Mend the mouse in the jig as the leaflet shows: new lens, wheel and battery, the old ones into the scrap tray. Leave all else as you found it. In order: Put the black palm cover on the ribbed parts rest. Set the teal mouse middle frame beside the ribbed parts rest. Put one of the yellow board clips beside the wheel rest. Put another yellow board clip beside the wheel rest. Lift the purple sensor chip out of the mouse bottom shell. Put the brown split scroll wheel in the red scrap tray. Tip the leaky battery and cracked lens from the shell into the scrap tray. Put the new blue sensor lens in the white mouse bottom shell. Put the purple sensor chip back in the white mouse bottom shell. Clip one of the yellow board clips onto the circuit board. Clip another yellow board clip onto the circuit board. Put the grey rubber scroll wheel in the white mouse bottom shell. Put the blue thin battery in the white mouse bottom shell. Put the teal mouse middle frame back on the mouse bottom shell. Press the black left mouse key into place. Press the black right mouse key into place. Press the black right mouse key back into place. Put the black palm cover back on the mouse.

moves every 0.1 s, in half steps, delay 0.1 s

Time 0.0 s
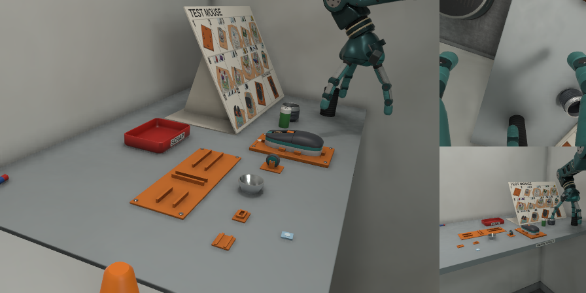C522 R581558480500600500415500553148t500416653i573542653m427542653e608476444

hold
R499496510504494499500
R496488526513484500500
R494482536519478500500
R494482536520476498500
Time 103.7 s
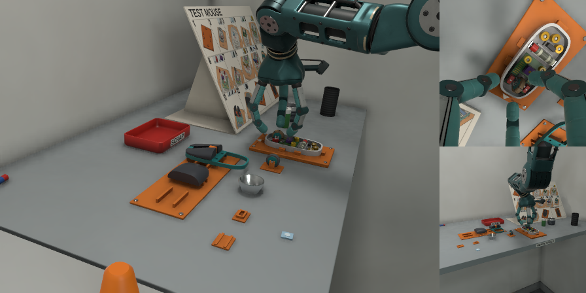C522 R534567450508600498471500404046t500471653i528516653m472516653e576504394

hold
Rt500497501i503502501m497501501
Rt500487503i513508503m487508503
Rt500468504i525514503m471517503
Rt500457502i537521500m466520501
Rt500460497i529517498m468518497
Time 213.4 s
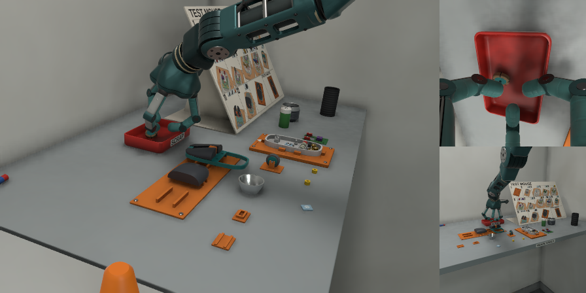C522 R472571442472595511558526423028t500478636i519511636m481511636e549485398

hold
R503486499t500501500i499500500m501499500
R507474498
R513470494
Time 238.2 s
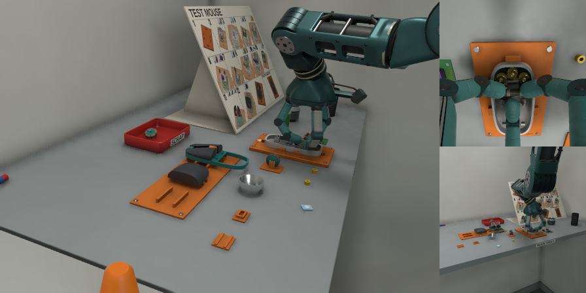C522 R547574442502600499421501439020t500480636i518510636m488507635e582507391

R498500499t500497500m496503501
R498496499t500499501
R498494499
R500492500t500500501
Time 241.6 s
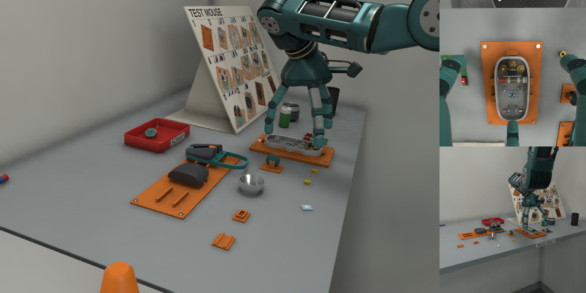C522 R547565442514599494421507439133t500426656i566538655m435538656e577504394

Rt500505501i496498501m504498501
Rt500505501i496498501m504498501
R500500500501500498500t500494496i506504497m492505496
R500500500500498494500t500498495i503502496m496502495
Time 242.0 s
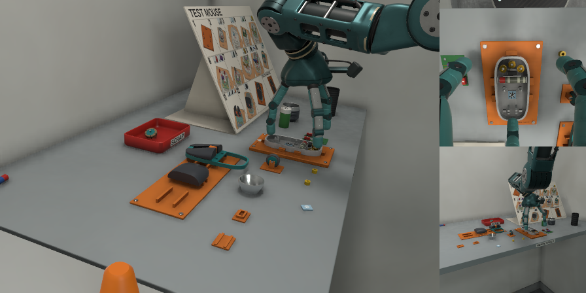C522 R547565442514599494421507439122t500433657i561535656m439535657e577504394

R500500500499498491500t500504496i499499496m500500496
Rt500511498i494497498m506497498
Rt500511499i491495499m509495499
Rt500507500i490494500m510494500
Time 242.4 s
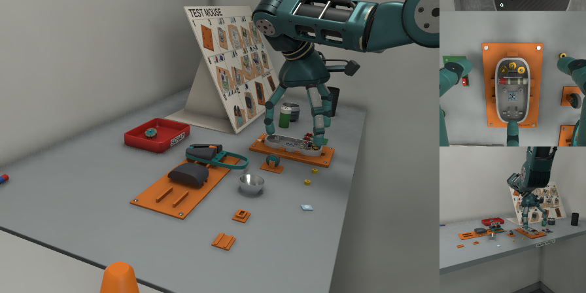C522 R547565442518598493422510438120t500436652i561535653m439535653e575503395

Rt500503500i489494500m511494500
Rt500502500i489494500m511494500
Rt500503500i489494500m511494500
Rt500505500i489494500m511494500
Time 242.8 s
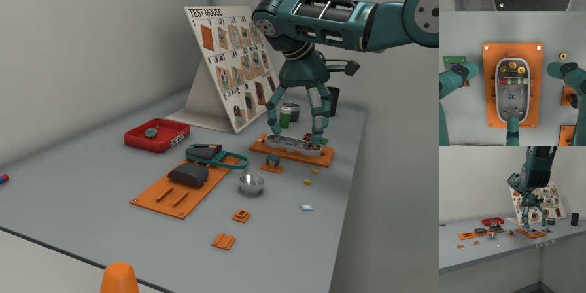C522 R547565442518598493422510438097t500443652i549528652m451528652e575503395

Rt500507500i490494500m511494500
Rt500508500i490494500m510494500
Rt500510500i490494500m510494500
Rt500512500i490494500m510494500
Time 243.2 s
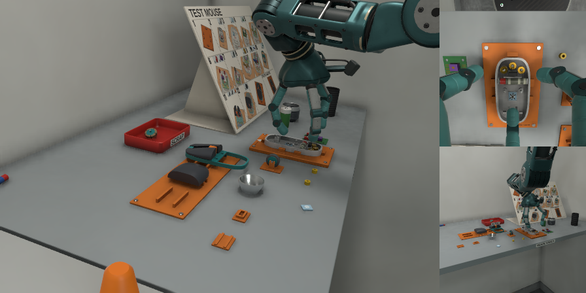C522 R547565442518598493422510438073t500450652i536521652m464521652e575503395

Ri492495500m508496501
Rm506497502
Rt500502500m506497501
Rm507496500
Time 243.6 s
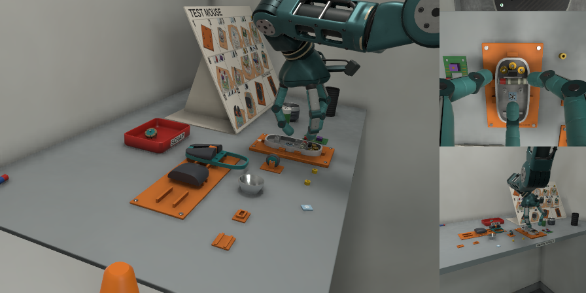C522 R547565442518598493422510438050t500461652i526515652m473515653e575503395

Rm508495499
Rm508495499
Rm507496499
hold
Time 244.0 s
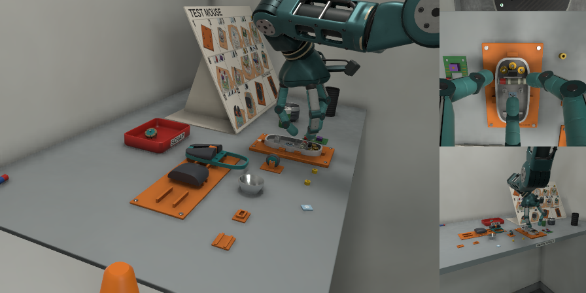C522 R547565442518598493422510438042t500462652i525515652m482511653e575503395

hold
hold
Rt500511501i493496501
Rt500510502
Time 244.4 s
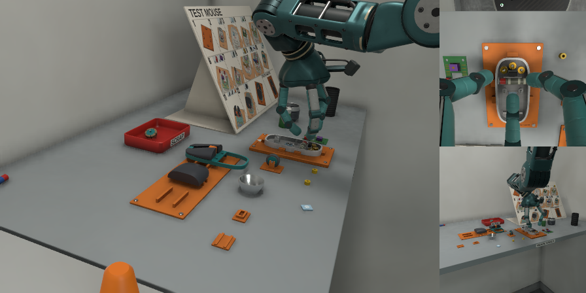C522 R547565442518598493422510438038t500462652i525515652m486508653e575503395

Rt500510501i493496500
Rt500510499
hold
hold
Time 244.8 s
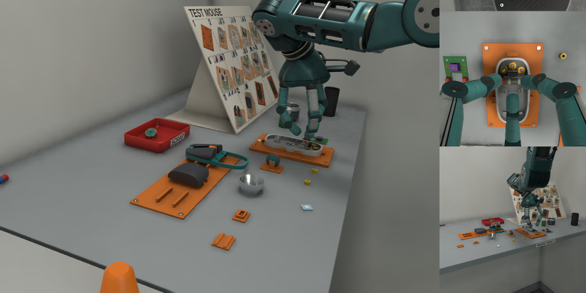C522 R547565442518598493422510438023t500477653i518510653m486508653e575503395

hold
Rt500501500
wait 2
R500504500
R500508500
R500508500
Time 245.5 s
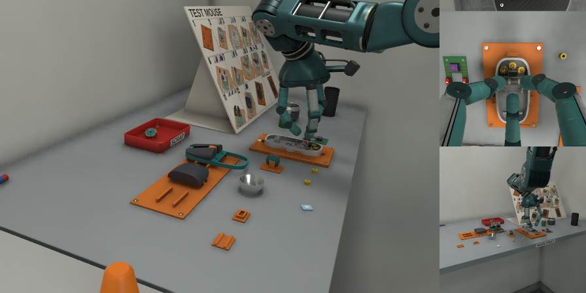C522 R547565442518598493422510438021t500480653i518510653m486508653e575503395

R500508500498500499500
R500508500
R500508500
R502508501
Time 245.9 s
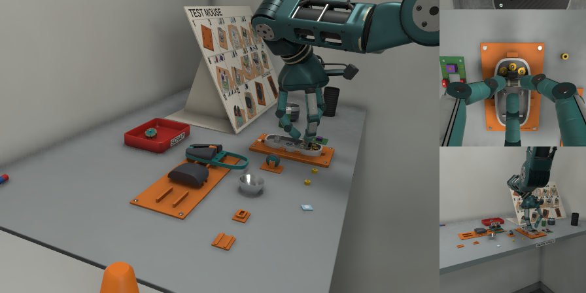C522 R547567442518598493422510438021t500480653i518510653m486508653e574503396

R502508501
hold
hold
hold
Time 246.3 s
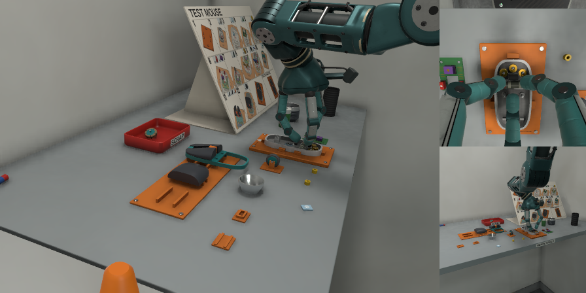C522 R547568442518598493422510438020t500480653i518510653m487508653e574503396

Rm502499500
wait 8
R500502500
R500504500
R500504500
R501504498
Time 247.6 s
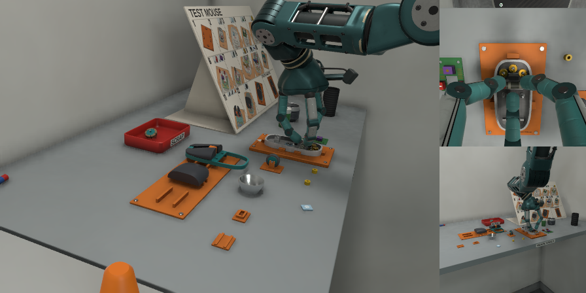C522 R547569442518598493422510438019t500480653i518510653m488507652e574503396

R500504500
R500504500
R500504500
hold
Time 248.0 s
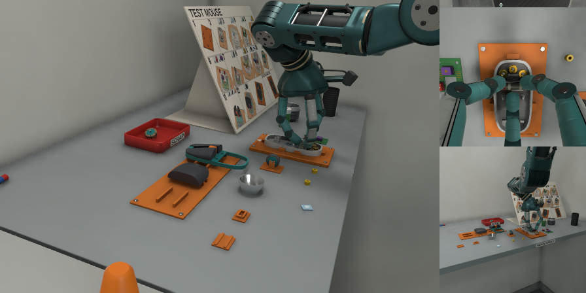C522 R547570442518598493422510438019t500480653i518510653m488507652e574503396

R500502500
R500504500
hold
R498502499
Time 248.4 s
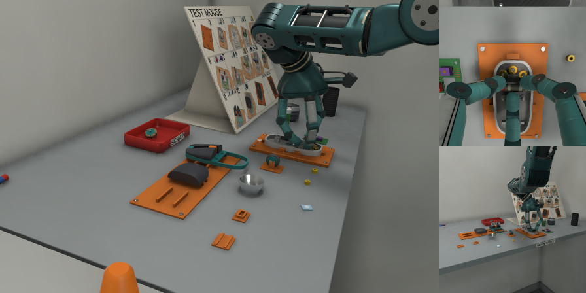C522 R547571442518598492422510438019t500480653i517510653m488507652e574502396

hold
R500502500i499500499
hold
hold
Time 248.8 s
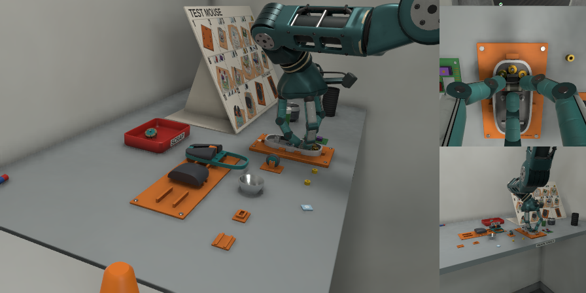C522 R547571442518598492422510438019t500480652i517510652m488507652e574502396

hold
R500502500i501500501
R500504500
hold
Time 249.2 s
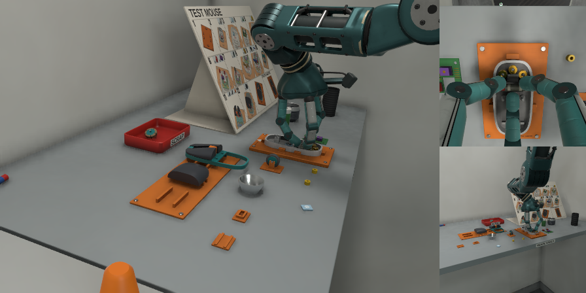C522 R547571442518598493422510438018t500481652i517510652m488507652e574502396

Rt500499501
Ri501501501
Rt500498501i502501502
hold
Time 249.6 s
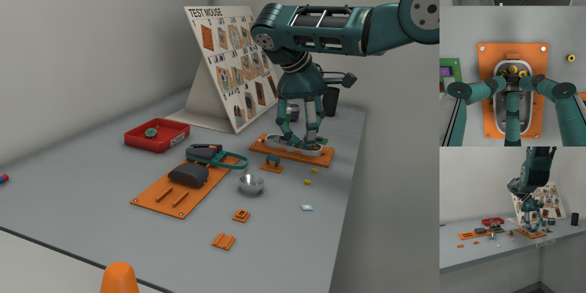C522 R547571442518598493422510438018t500481653i517510652m488507652e574502396

Rt500498500i503502502
hold
Ri504502501
R501504498t500501500
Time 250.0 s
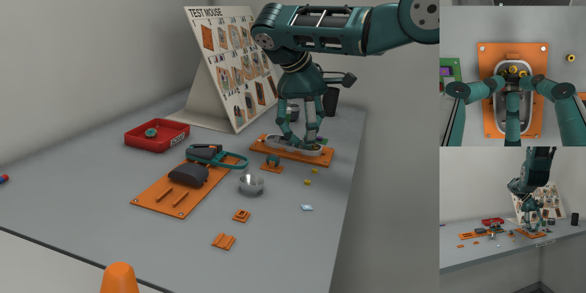C522 R547571442518598492422510438019t500479653i517510653m488507652e574502396

hold
Rt500502500
Rt500502500m506496498
Rt500502499i504502501m506496497
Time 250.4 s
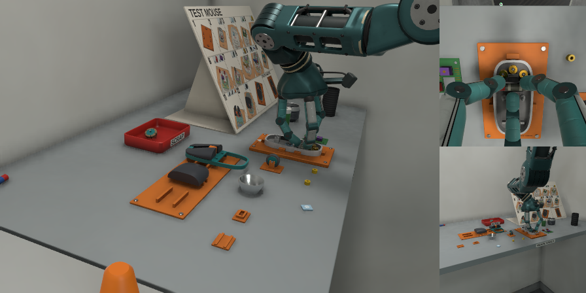C522 R547571442518598493422510438019t500480653i517510652m488507652e574502396

Rt500503499m506496497
Rm507496497
Rt500499500m507496496
Rm507496496
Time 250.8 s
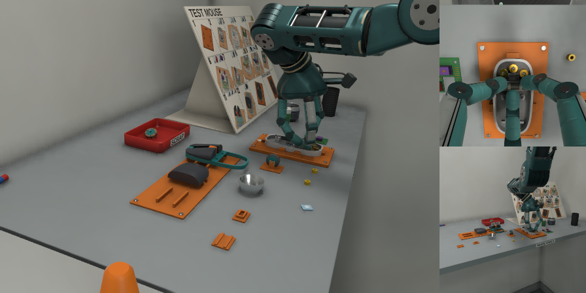C522 R547571442518598493422510438015t500482652i518511652m492504651e574502396

Rt500497501i503502501m508496495
Ri504502501
Rt500499500
Rt500501500
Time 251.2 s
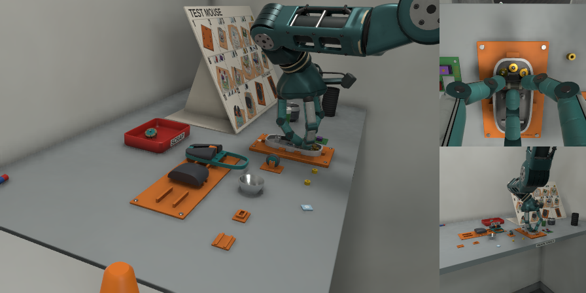C522 R546571443518598493422510438017t500480653i519511652m493504651e574502396

hold
Rt500502500
Rt500502499i503502501
Rt500502499
R503500499t500502499i504502501
R503498499
hold
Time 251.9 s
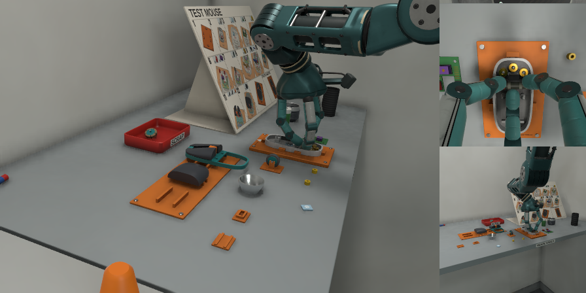C522 R546571443518598493422510438017t500481652i521512652m493504650e574502396

R503498499
R500498500t500498501m500500501
R498496499i503502501
hold
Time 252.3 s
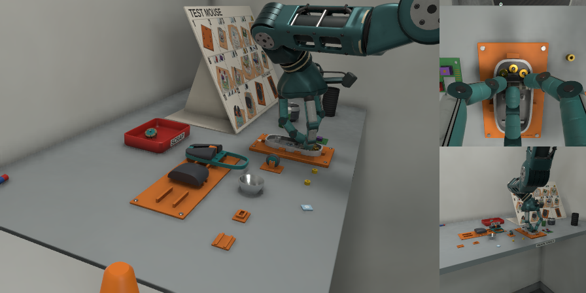C522 R547570442518598492422510438014t500481652i523513653m499501647e574502396

R500498500
R500498500i502501500
Ri502501500
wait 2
R500496500
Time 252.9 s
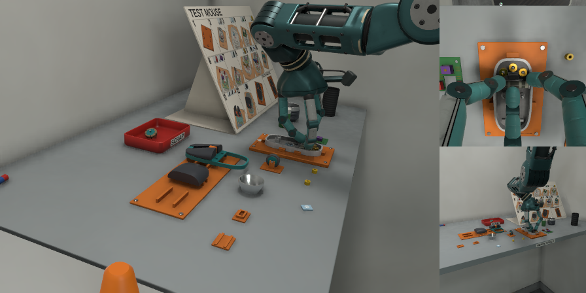C522 R547570442518598493422510438018t500480653i526515653m498501648e574502396

R500494500
hold
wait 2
Rt500502499i490494499m491505501
hold
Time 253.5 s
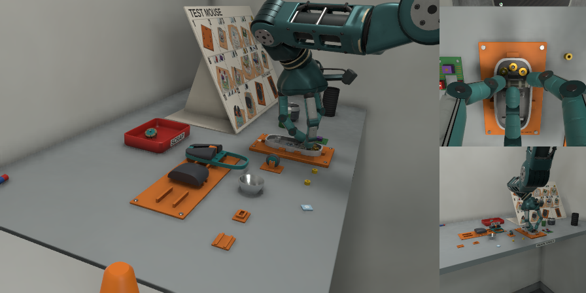C522 R547569442518598493422510438018t500480653i526515653m498501648e574502396

Rt500502500i491495499m490506502
Rm488507503
Rm488507503
hold
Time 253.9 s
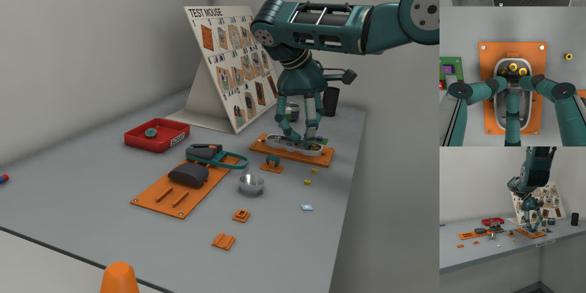C522 R547569442518598493422510438018t500482653i516509652m487507650e574502396

hold
hold
hold
R503498499503500509500
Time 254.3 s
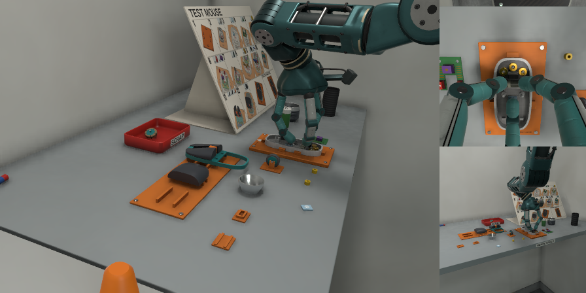C522 R547569442518598493422510438024t500482653i516509652m478513652e574502396

R503498497507502517500
R506500496508502520500
R505500497509500518500
R505498497507500517500
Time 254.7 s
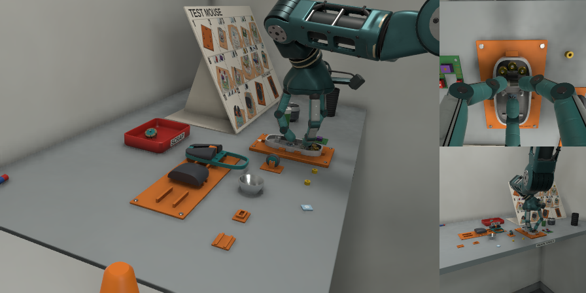C522 R547569442506600497421503439024t500482653i516509652m478513652e579506392

R504498499507500517500
R504502499504500512500
R503506499
R500506500
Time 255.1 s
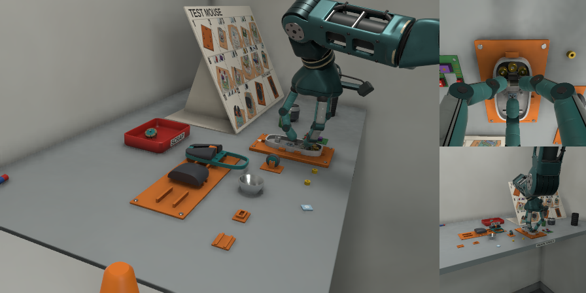C522 R548569442496600501421498439024t500482653i516509652m478513652e586509388

R500506500
R500504500
R498504499
hold
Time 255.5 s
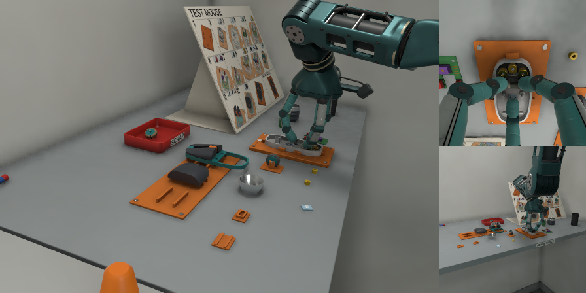C522 R548570442496600501421498439024t500483652i516509652m478513652e586509388

R498504499t500499500
R497506501
R496506501t500498500
Rt500497501
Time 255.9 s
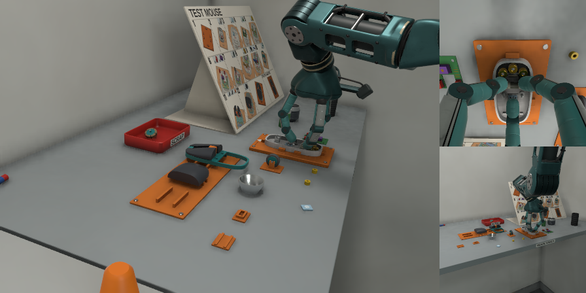C522 R547570442497600501421498439023t500483652i516509652m478513652e586508388

R496504501t500496502
Rt500496503i500500501
R494506500
Rt500495503i499499500
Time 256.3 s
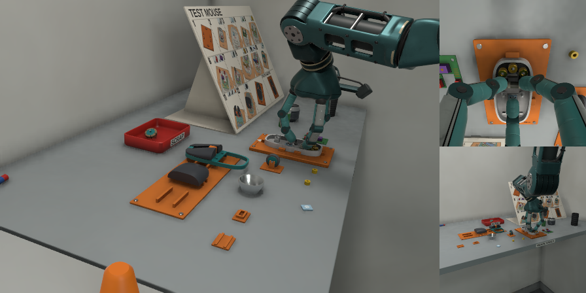C522 R547570442497600501421498439024t500483652i516509653m478513652e585508388

Ri498499500
Ri497498499
Ri497498498
Rt500497501i496498497
Rt500497500
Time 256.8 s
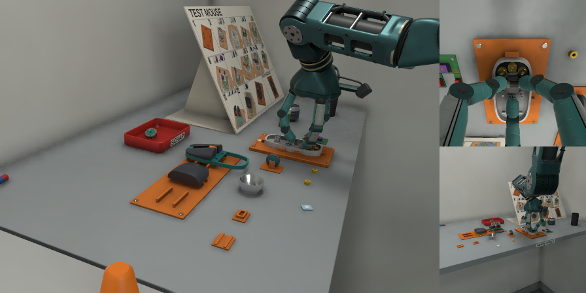C522 R547570442497600501421499439025t500482653i516509653m478513652e585508389

Rt500498500i495497497
Rt500498500i495497497
Rt500499500i494497497
R495506503t500499501i494496498
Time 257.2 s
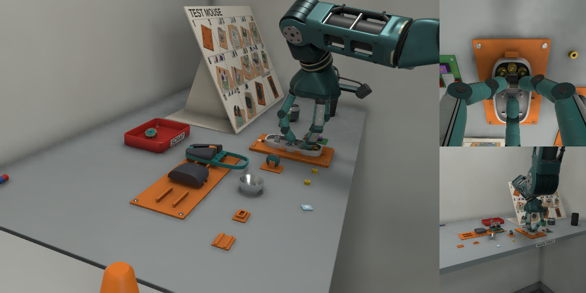C522 R547570442497600501421499439025t500482652i516509652m478513652e585508389

Rt500500501
R494504504t500500502i493496499
R492504504t500500502
R492504504t500500502i492496498
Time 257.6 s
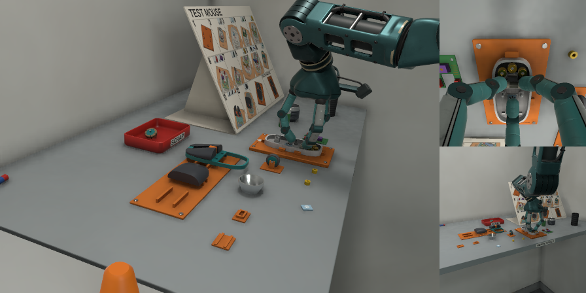C522 R547570442497600501421498439024t500482652i516509653m478513652e585508389

R492502504
R492502504i493496496
R492502504t500499499i494496495
R490500505t500499497i496498496
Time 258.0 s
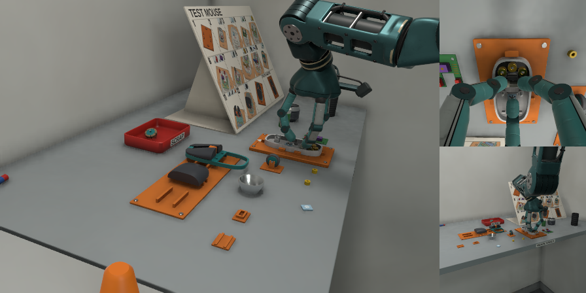C522 R547570442497600501421498439023t500482654i514508653m478513652e585508389

R492498504t500501496i502501499
R492496504t500503496i505503502
Rt500502499i505503503
Rt500500502
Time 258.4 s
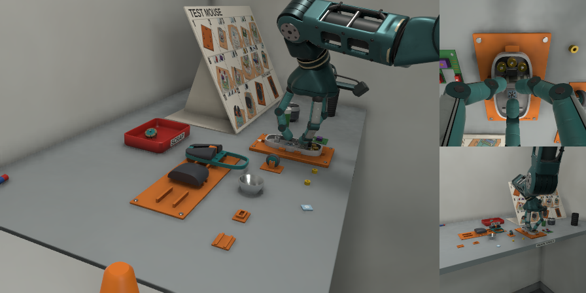C522 R545569443497600501421498439021t500482650i512507650m478513652e584508389

hold
hold
hold
hold
R501496498
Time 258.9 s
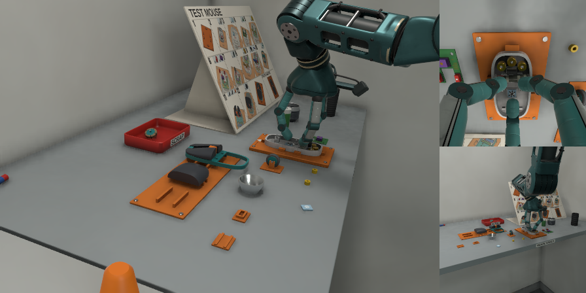C522 R545569443496600501421498439023t500482652i515509652m478513652e584508389

R501494498
hold
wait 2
R500500500t500498500i502501501m508495500
hold
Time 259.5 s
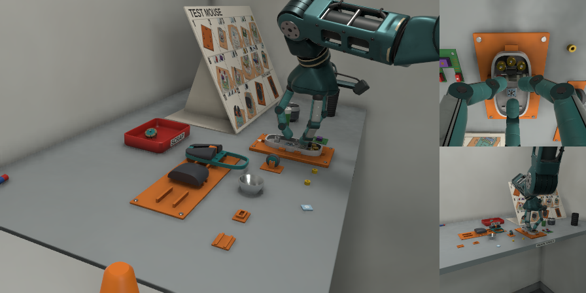C522 R545568443496600501421498439023t500482652i515509652m478513652e584508389

hold
hold
hold
hold
